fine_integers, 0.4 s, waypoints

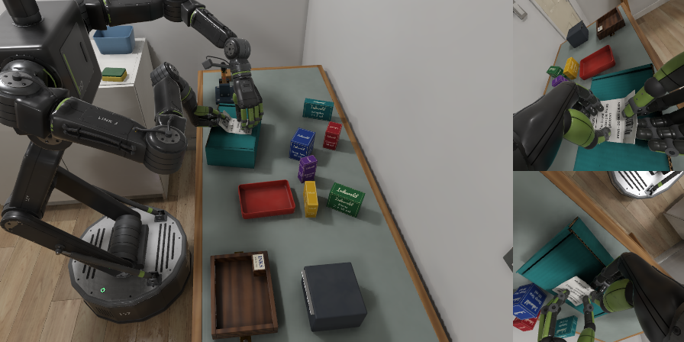R 464 7 100, 94 6 -34, -34 7 -94, 1, tips 15 38 124, 21 55 127, 3 53 126, -12 48 121, -27 50 110. L 529 0 91, -7 -5 -100, -28 96 -3, 30, tips 16 -24 124, 21 -69 125, 4 -69 125, -12 -70 122, -27 -72 109. Base. Camera 475 -893 789, 8 69 -72, 99 -11 1
46404,725,10038,-14134,14569,-9255,131,1515,3777,12414,2113,5467,12671,341,5350,12570,-1213,4809,12102,-2707,5024,10957,52910,-38,9108,4266,-30363,668,2973,1604,-2417,12444,2065,-6871,12529,383,-6910,12499,-1208,-7013,12196,-2745,-7211,10896,0,0,0

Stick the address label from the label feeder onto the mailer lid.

44714,729,10751,-14094,14526,-9280,2086,1514,3129,12408,2040,6866,12519,435,6511,12492,-1219,6294,12123,-2707,6424,10958,52887,40,8564,4264,-30375,741,2996,1210,-2431,12442,2062,-6921,12611,370,-7073,12580,-1213,-7063,12198,-2737,-7196,10895,9,0,0
